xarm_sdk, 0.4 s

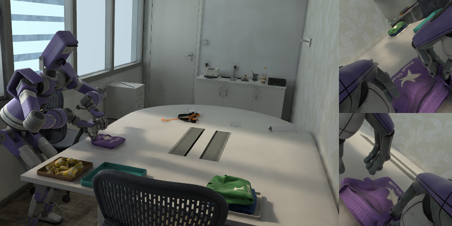R 435 -26 46, 32 13 -94, 86 37 34, 2, tips 16 36 125, 22 52 126, 2 54 126, -13 48 122. L 424 82 72, 26 -9 -96, -90 33 -27, 41, tips 15 -19 124, 21 -75 125, 4 -75 126, -12 -75 122. Base. Camera 1463 -1882 782, -27 93 -26, 96 29 6
right.set_servo_cartesian([434.6, -25.9, 46.4, 159.9, 0.1, 113.0])
right.set_gripper_position(17)
right.move_thumb(16.1, 35.9, 124.7)
right.move_index(22.1, 52.0, 126.2)
right.move_middle(2.0, 53.6, 125.9)
right.move_ring(-13.0, 47.7, 122.3)
left.set_servo_cartesian([423.8, 82.0, 72.4, -164.2, 0.0, -110.0])
left.set_gripper_position(367)
left.move_thumb(15.1, -18.7, 124.5)
left.move_index(20.9, -74.9, 125.4)
left.move_middle(3.9, -75.3, 125.5)
left.move_ring(-12.5, -75.5, 121.7)
base.move(0.0, 0.0, 0.0)

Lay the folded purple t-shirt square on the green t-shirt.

right.set_gripper_position(0)
right.move_thumb(19.4, 68.9, 109.6)
right.move_index(18.3, 29.1, 115.2)
right.move_middle(4.3, 42.3, 120.1)
right.move_ring(-12.9, 47.2, 122.1)
left.set_servo_cartesian([425.8, 74.2, 57.4, -166.0, 0.1, -108.8])
left.set_gripper_position(416)
left.move_thumb(15.1, -15.7, 124.5)
left.move_index(20.9, -77.9, 125.4)
left.move_middle(3.9, -78.3, 125.5)
left.move_ring(-12.5, -78.5, 121.7)
base.move(-0.1, 0.0, 0.0)
